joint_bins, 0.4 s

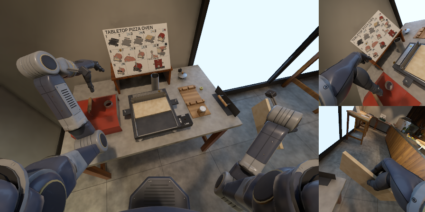R joints 46 16 -7 110 -20 -83 48, 391 -533 246, 29 -11 -95, 6 -99 13, 6, tips 14 34 125, 18 56 126, 4 55 125, -12 52 122, -27 51 108. L joints 16 43 8 103 20 -102 -21, 549 294 376, 20 -3 -98, -96 17 -21, 96, tips 15 12 123, 21 -106 124, 4 -106 125, -13 -107 122, -28 -104 102. Torso joints 650. Base. Head 0 53. Camera 108 -1 763, 59 0 -80, 0 -100 0

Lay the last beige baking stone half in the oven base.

111 64 113 172 122 181 120 0 128 128 128 128 128 128 128 128 128 128 128 128 128 128 128 128 128 128 128 128 128 128 255 128 128 128 128 128 128 128 128 128 128 128 128 128 128 128 128 128 128 128 128 128
